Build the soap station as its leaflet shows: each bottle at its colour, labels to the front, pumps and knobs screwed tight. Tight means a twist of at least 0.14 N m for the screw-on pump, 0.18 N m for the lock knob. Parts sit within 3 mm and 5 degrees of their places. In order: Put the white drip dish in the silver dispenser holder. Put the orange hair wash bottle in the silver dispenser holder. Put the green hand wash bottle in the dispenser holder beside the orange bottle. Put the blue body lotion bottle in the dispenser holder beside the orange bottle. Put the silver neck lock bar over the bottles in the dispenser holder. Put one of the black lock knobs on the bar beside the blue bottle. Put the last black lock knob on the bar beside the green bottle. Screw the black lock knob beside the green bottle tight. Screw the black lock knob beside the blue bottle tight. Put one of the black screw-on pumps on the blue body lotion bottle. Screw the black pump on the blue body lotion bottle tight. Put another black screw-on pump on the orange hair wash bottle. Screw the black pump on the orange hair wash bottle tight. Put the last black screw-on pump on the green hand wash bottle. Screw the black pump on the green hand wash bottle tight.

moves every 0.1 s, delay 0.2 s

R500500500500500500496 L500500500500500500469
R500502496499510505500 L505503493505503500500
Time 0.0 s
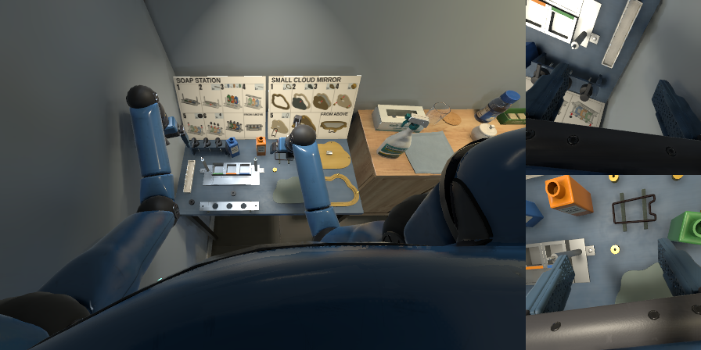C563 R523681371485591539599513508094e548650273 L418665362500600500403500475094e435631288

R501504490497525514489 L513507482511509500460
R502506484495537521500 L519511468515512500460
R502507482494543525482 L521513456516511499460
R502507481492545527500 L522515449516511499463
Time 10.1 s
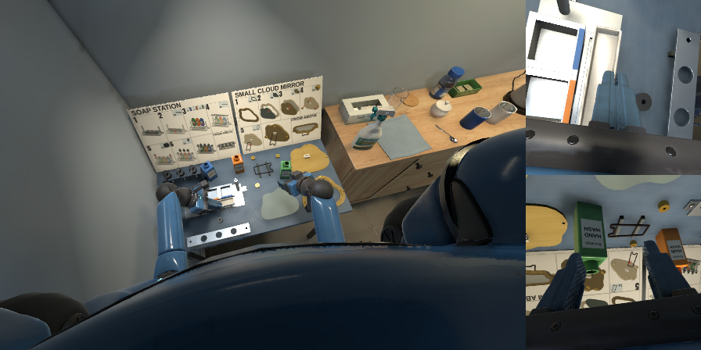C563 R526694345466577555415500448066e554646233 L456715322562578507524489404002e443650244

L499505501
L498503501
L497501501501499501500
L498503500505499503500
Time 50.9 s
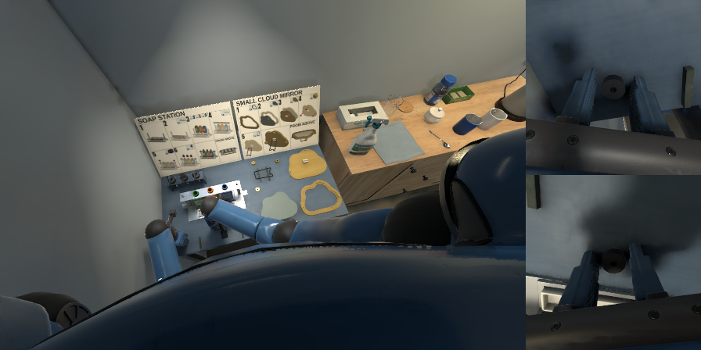C563 R456736309499600500420500440036e521644276 L414736288500600500599500485038e453650223

hold
hold
hold
R500490500500499500500 L500491500
R500480501500496500500 L500483502
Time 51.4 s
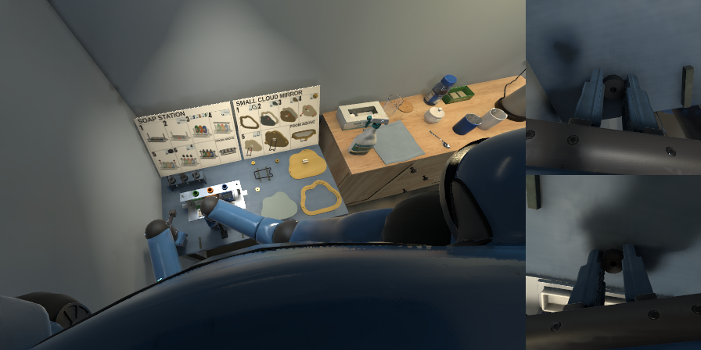C563 R456736309499600500420500440024e521644276 L414736288500600500599500485024e453650224

R502473503500485500500 L501478510
R505468507500473500500 L501474519
R510463515500463500500 L501467532
R514461523500456499500 L503462542
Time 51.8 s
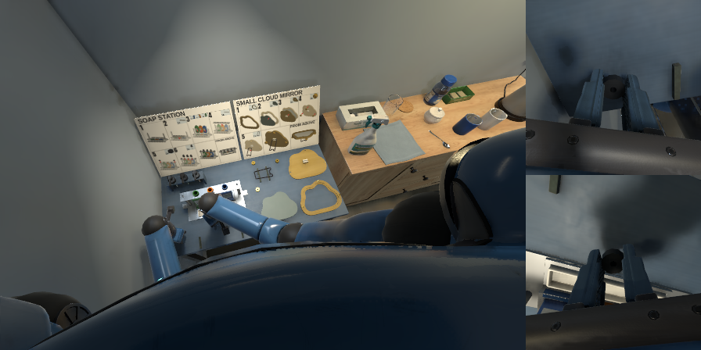C563 R456727310499600500431499427024e524645275 L414729291500600500599500485024e453650223

R518466529500453499500 L504462547
R520470534500452499500 L504464550
R520475539500452499500 L505466551
R518478542500452499500 L505469548
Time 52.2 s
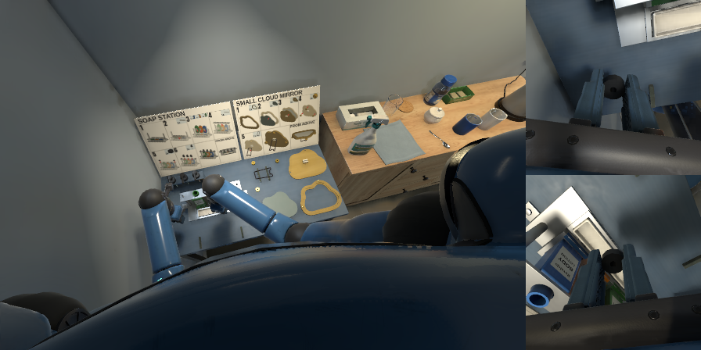C563 R463711321499600500491499400024e529647275 L415712309500600500599500485024e447651233

R517480542500452500500 L504476538
R515482538500454500500 L502484526
R511487527501460500500 L501491513
R506493515501468500500
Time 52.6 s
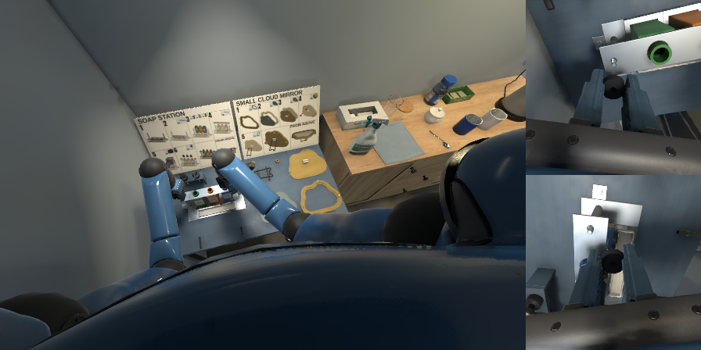C563 R471702338499600499560499420024e528645282 L417700328500600500599500485024e441649251

R503498506501482500500
hold
R500500500500499500500
hold
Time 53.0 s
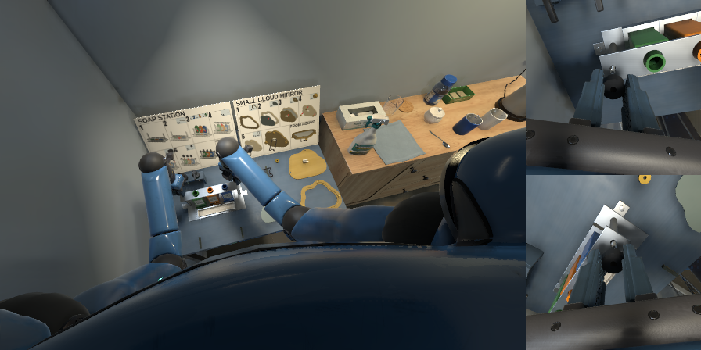C563 R473699345500600500586500449024e527644286 L417699330500600500599500485024e441648254

R500500500
R500501500 L500501500
R500506499 L500506500
R499510499 L500511500
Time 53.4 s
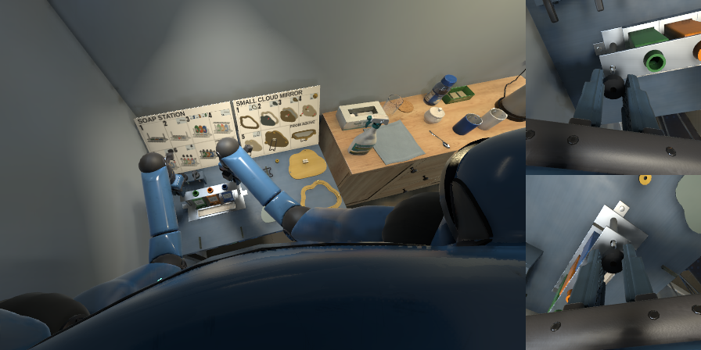C563 R473699345500600500586500449024e527644286 L417699330500600500599500485024e441648254

R500512499 L500512500
R500510500 L500510500
R500508500 L500508500
R500506500 L500506500
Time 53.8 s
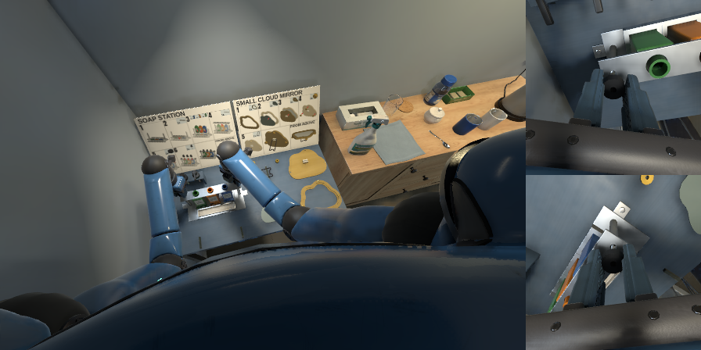C563 R473704345500600499586500449024e527644286 L417704330500600500599500485024e441648254

R500505500 L500505500
R500505499 L500505499
R500506500 L500506500
R500505500 L500505501
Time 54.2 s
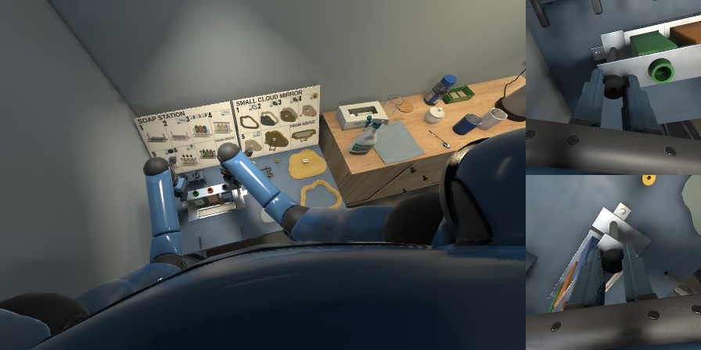C563 R473706345500600499586500449024e527644286 L417706330500600500599500485024e440648254

R500502501 L500502501
L500500500
hold
hold
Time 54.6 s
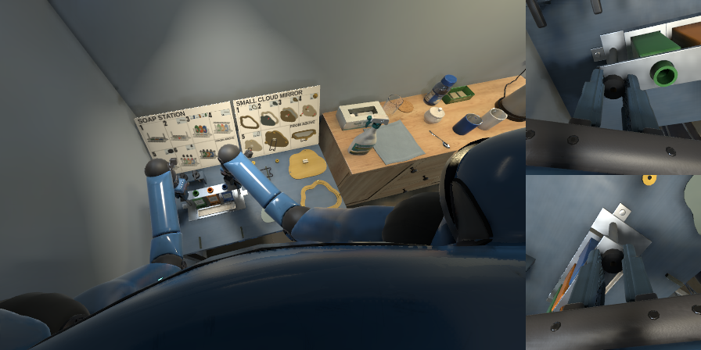C563 R473708345500600499586500449024e527644286 L417708330500600500599500485024e441648254

hold
R500500500500520500500 L500500500500524500500
R500500500500540500500 L500500500500548500500
R500500500500547500500 L500500500500555500500
R500500500500548500500 L501500500500556500500
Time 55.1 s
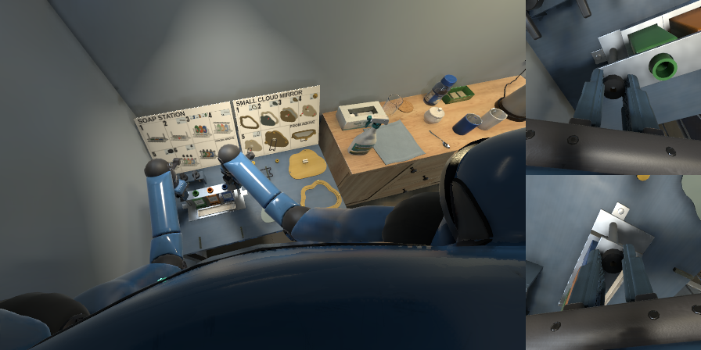C563 R473708345499600500573500432024e527644286 L417708330500600500592500461024e440648254

R500500500500548499500 L501500500500556500500
R500500500500548499500 L500500500500556500500
R500500500500548500500 L500500500500556500500
R499500500500548500500 L500500500500557500500
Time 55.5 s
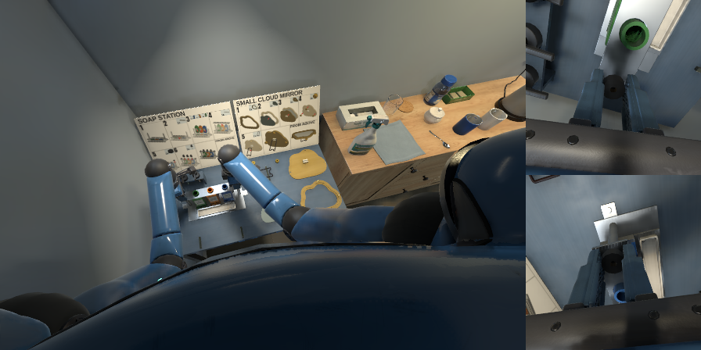C563 R473708345500600500509500400024e527644286 L417708330500600500531500405024e441648254

R499500500500547500500 L500500500500557500500
R499500499500547500500 L500500500500556500500
R499500499500548501500 L500500500500556500500
R499500499500548501500 L500500500500556500500
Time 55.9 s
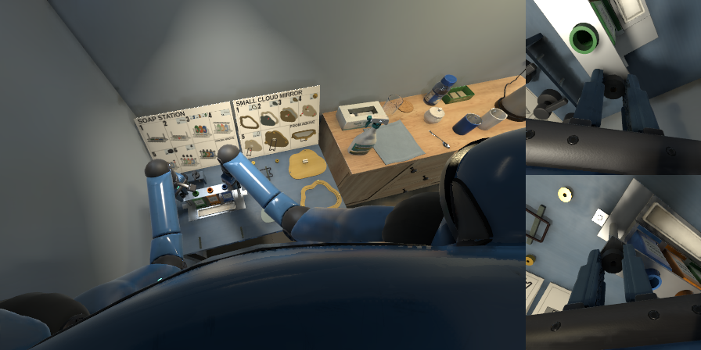C563 R473708345500600500441500420024e527644286 L417708330500600500448500415024e441648254

R499500499500548500500 L500500500500556500500
R499500499500548500500 L500500500500557500500
R499500499500548500500 L500500500500556500500
R499500499500548500500 L500500500500556500500
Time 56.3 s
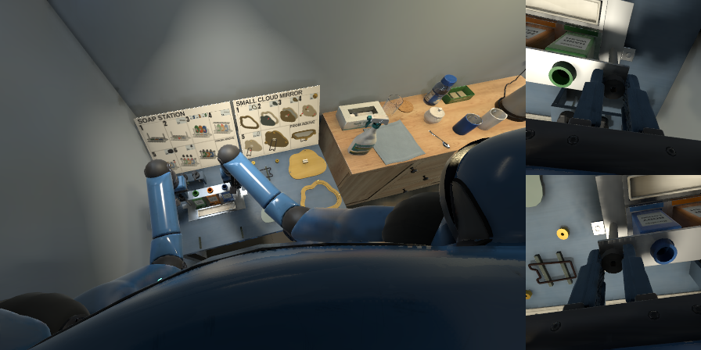C563 R473708345500600500402500481024e527644286 L417708330500600500401500484024e441648253

R499500500500548500500 L500500500500557500500
R499500500500547500500 L500500500500557501500
R499500500500547501500 L500500500500556501500
R499500500500548501500 L500500500500556500500
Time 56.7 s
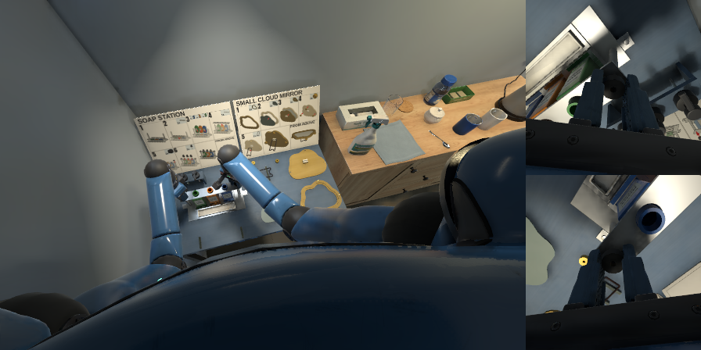C563 R473708345500600500410500544024e527644286 L417708330500600500417500556024e440648253

R498500500500548500500 L500500500500556500500
R498500500500548500500 L500500500499556500500
R499500501500548500500 L500500501499557500500
R500500501500548500500 L500500501500557500500
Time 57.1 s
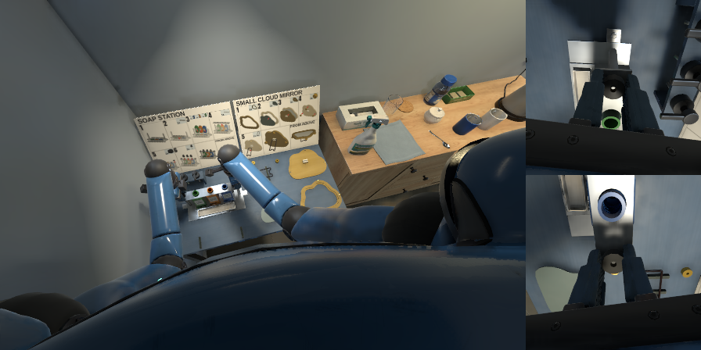C563 R473708344500600499470500596023e527644286 L417708330500600500499500600024e440648253

R500500500500548500500 L500500501500556500500
R500500500500545500514 L500500501500552500515
R500500500500529500512 L500500500500534500510
R500500500500511500500 L500500500500513500500
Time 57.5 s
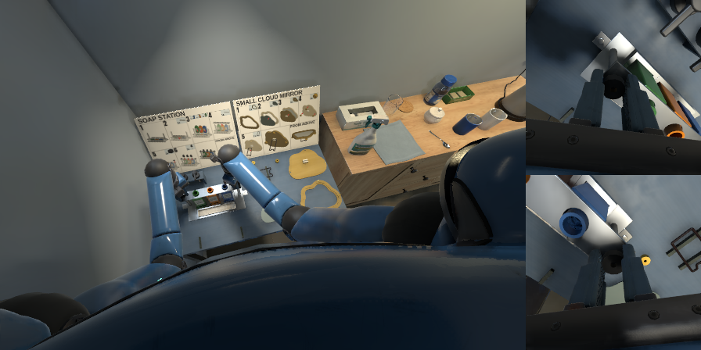C563 R473708345500600500542501591023e527644286 L417708330500600500575500566024e440648254

hold
L500500500500500500500
hold
hold
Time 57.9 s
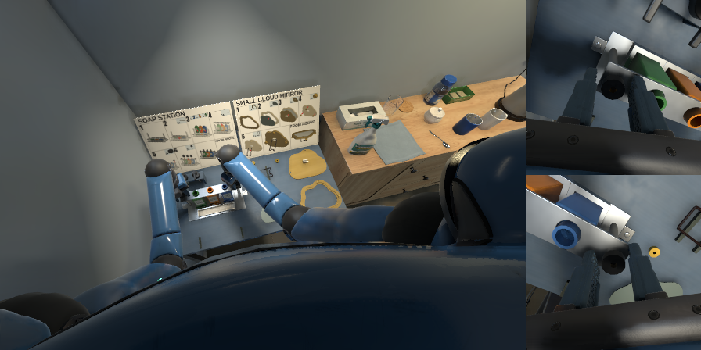C563 R473708345500600500557501582035e527644286 L417708330500600500587500549034e441648254

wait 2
R500500500500477500500 L500500500500477500500
R500500500500454500500 L500500500500453500500
R500500499500446500500 L500500500500446500500
R500500499500445500500 L500500499500445500500
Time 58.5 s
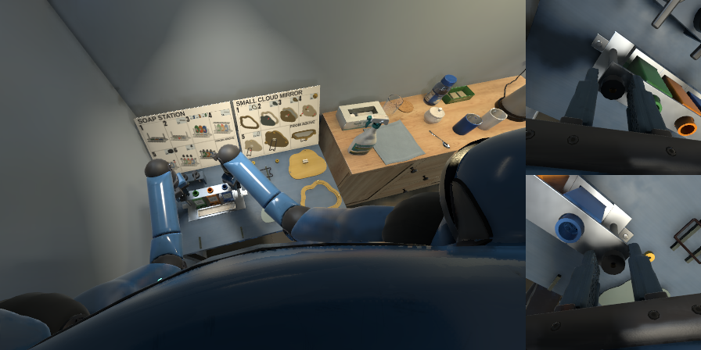C563 R473708345500600500536501593035e527644286 L417708330500600500572500569034e441648254

R500500500500445500500 L500499499500445500500
R500499500500445500500 L500499499500445500500
R500499500500445500500 L500500500500445500500
R500500500500445500500 L501500500500445500500
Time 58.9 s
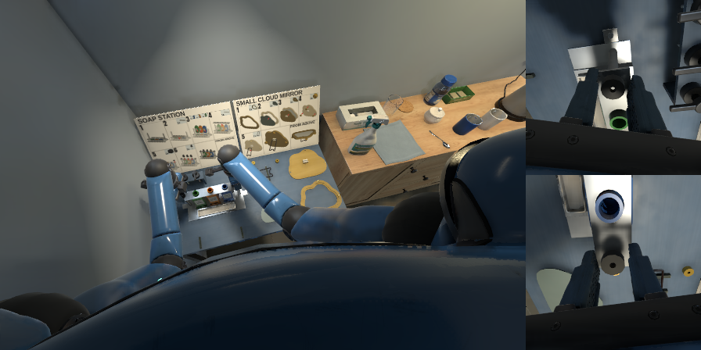C563 R473708345500600500454500589035e527644286 L417708330500600500497500600034e441648254

R500500500500445500500 L501500500500445500500
R500500499500445500500 L500500500500445500500
R500500499500445500500 L500500500500445500500
R500500500500445500500 L500499500500445500500
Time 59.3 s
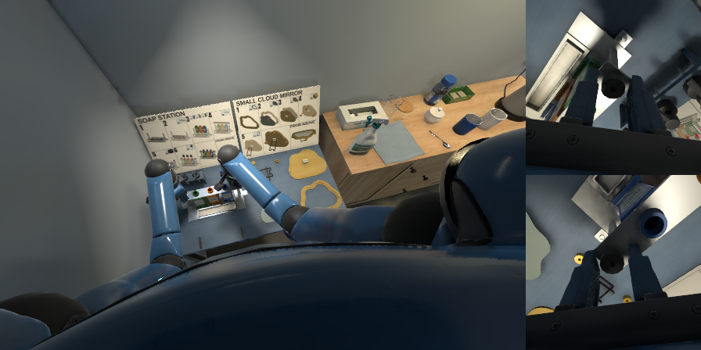C563 R473708345500600500403500525035e527644286 L417709330500600500423500564034e441648254

R500499500500445500500 L500499500500445500500
R500499500499446500500 L500500500500446500500
R500500500499446500500 L500500499500446500500
R500500500500445500500 L500500500500445500500
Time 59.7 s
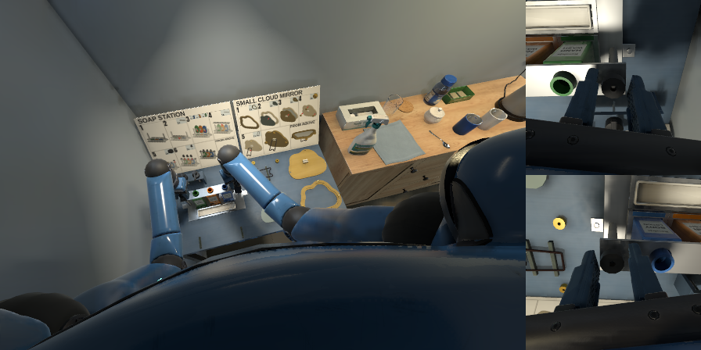C563 R473708344500600500417500444035e527644286 L417708330500600500401500485034e441648254

R501500500500445500500 L500500500500445500500
R500500500500445500500 L500499500500445500500
R500499500500445500500 L500499499500445500500
R500499500500445500500 L500500500500445500500
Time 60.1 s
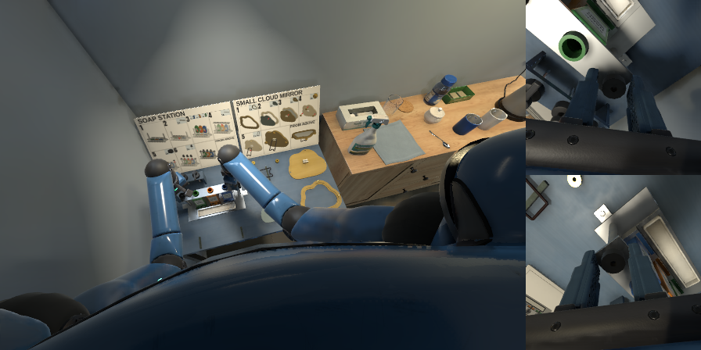C563 R473708344500600500476499403035e527644286 L417709330500600500436500423034e441648254

R500500499500445500500 L500500500500445500500
R500500499500445500500 L500499500500445501500
R500500500500445501500 L500499500500445501500
R500500500500445501500 L501500500501445500500
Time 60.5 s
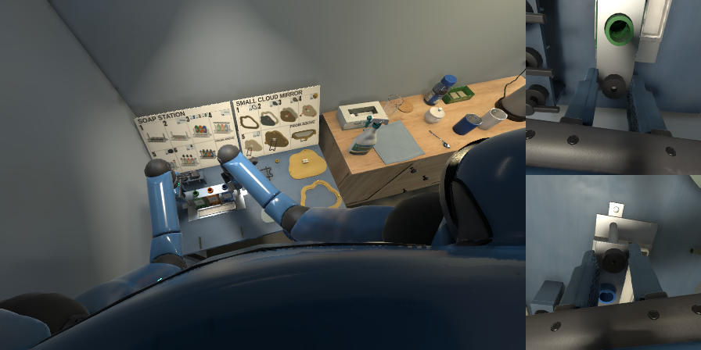C563 R473708344500600500565500424035e527643286 L417708330500600500526500403034e441648254

R501500500500445500500 L500500500501445500500
R500499500500449500481 L500500499500449500481
R500499500500468500500 L500500500500468500500
R500500500500487500500 L500500500500488500500
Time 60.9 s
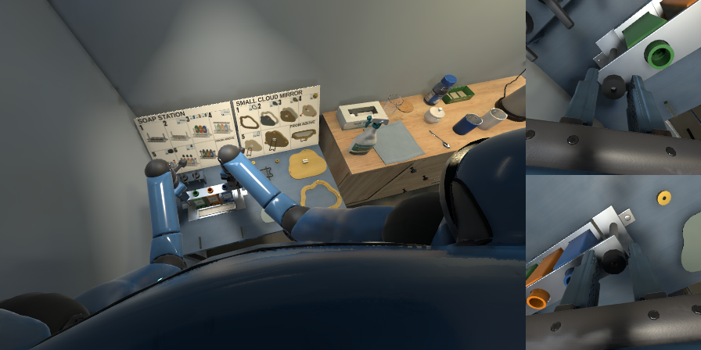C563 R473708345500600499600500497035e527644286 L417708330500600500589500454034e441648254

L500500500500497500500
hold
hold
hold
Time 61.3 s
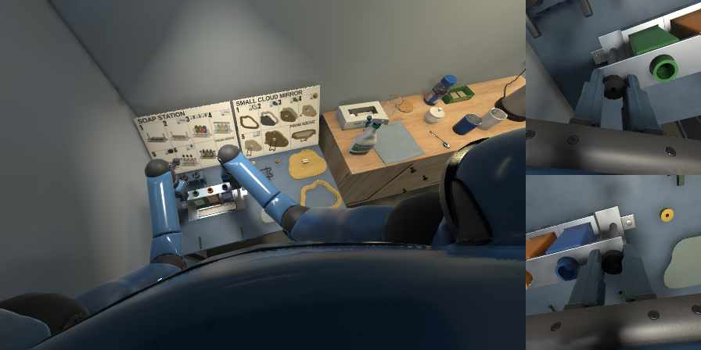C563 R473708345500600499598500518023e527643286 L417709330500600500596500473024e440648254

hold
R499499500500524500490 L500500500500523500500
R499499500500547500500 L500500500500547500500
R499499500500554500500 L500500500500554500500
R499499500500555500500 L500500500500555500500
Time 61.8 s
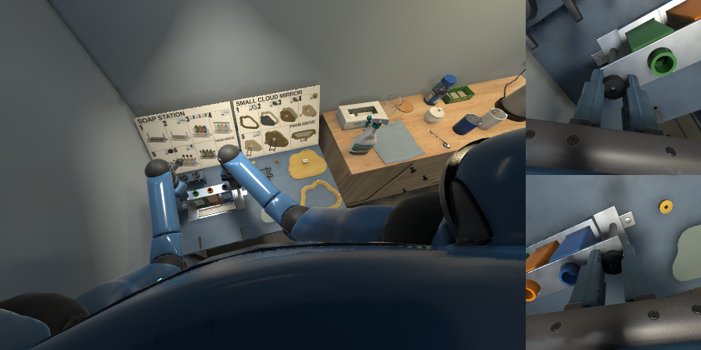C563 R473708345500600499600500503023e527643286 L417708330500600500591500460024e440648254

R499499500501555500500 L500500500500555500500
R499499500500556500500 L500500500500555500500
R499499500500556500500 L499500500500555500500
R499499500500555500500 L499500500500555500500
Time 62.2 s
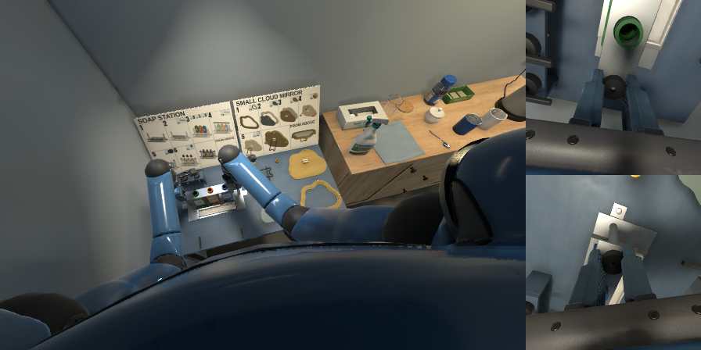C563 R473708345500600500562500421023e527644286 L417709330500600500521500402024e440648254

R499499500500555500500 L499500500500555500500
R499499500500556500500 L499500500500555500500
R499499500500555500500 L500500500500555500500
R499499500500555500500 L500500501500555500500
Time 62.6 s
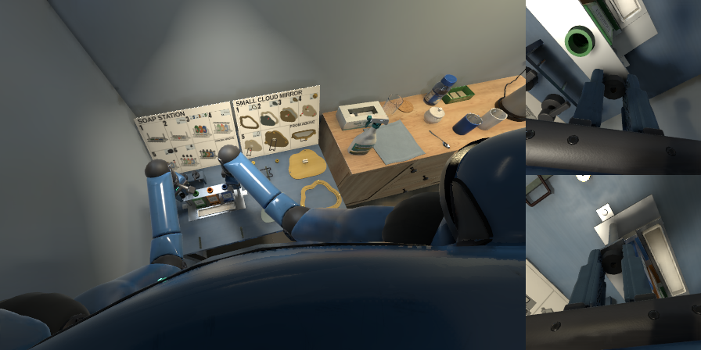C563 R473709344500600500482500402023e527644286 L417709330500600500441500419024e440648254

R499499500500555500500 L500500501500555500500
R499499500500555500500 L500500501500555500500
R499499500500555500500 L500500501500555500500
R499499500500555500500 L500500501500555500500
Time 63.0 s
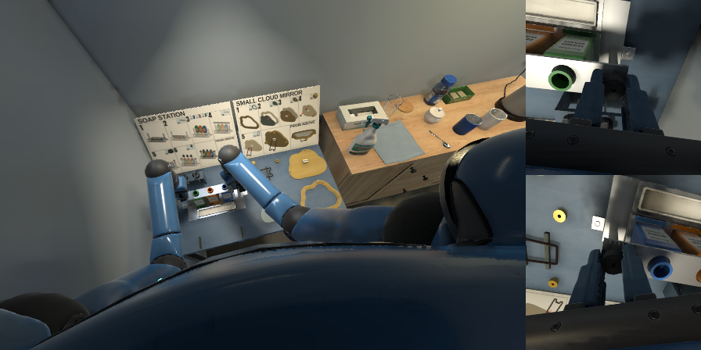C563 R473709345500600500414500448023e527644286 L417709330500600500400500490024e441648254

R499499500500555500500 L500500501500555500500
R499499500500555500500 L500500501500555500500
R499499500500555500500 L500500500500555500500
R499499500500555500500 L500500500500555500500
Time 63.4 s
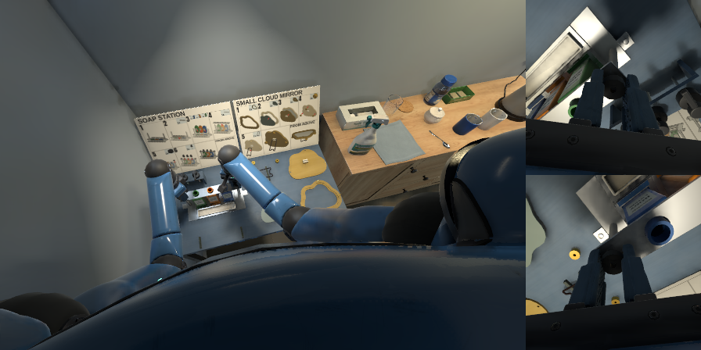C563 R473709344500600500405500530023e527644286 L417709330500600500427500568024e441648254

R499499500500555500500 L500500500500555500500
R500499500500555500500 L500500500500555500500
R500499500500555500500 L500500500500555500500
R500499500500555500500 L500500500500555500500
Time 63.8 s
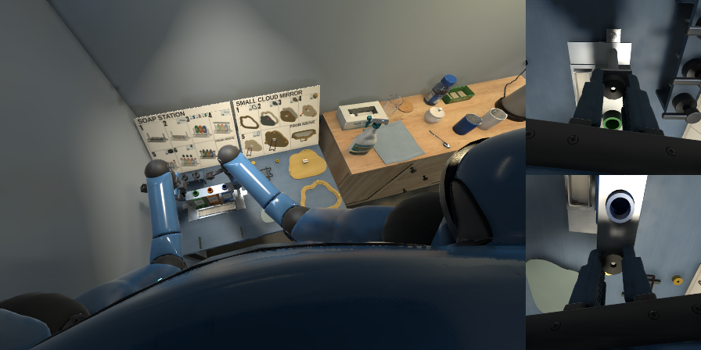C563 R473709344500600500459500591023e527644286 L417709330500600500502500600024e441648253

R500499500500555500500 L500500500500555500500
R500499500500552500515 L500500500500552500514
R500499500500533500512 L500500500500533500510
R500499500500512500500 L500500500500512500500
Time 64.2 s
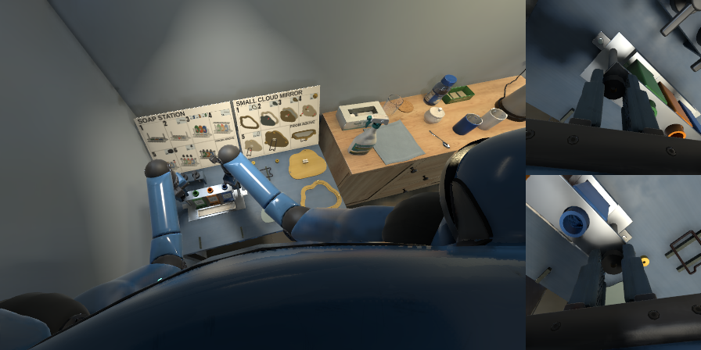C563 R473709344500600500540500592023e527644286 L417709330500600500575500566024e441648254

R500499500500503500500 L500499500500503500500
hold
R500500499
hold
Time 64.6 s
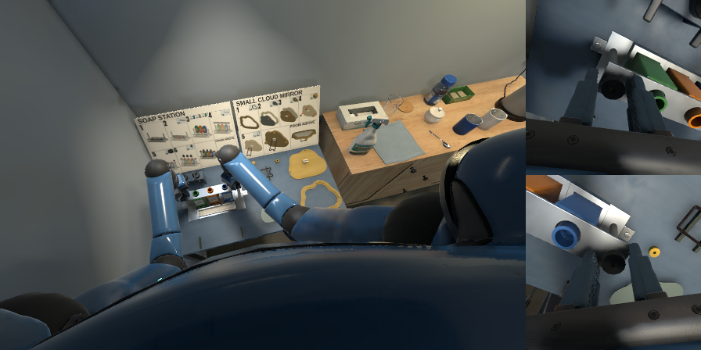C563 R473708345500600500558500581035e527644286 L417709330500600500587500549034e441648254

hold
R500500500
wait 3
R500500500500476500500 L500500500500476501500
R500500500500453500500 L500500500500453501500
R500500500500446500500 L500500499500446500500
R500499500500445500500 L500500499500445500500
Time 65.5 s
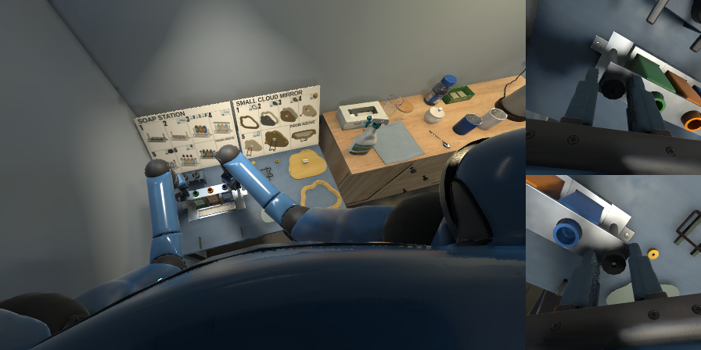C563 R473709345500600500545500589035e527644286 L417709330499600500579500561034e441648254

R500499500500445500500 L500500500500445500500
R500500499500445500500 L500500500500445500500
R500500499500445500500 L500499500501445500500
R500500500500445500500 L501499500501445500500
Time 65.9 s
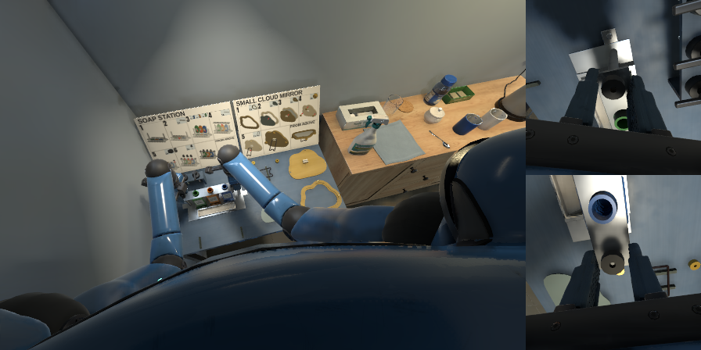C563 R473708345500600500464500593035e527644286 L417709330500600500507500600034e441648254

R501500500500446500500 L501500500500446500500
R501499500500445500500 L500500500500445500500
R500499500500445500500 L500500500500445500500
R500500500500445500500 L500500499500445500500
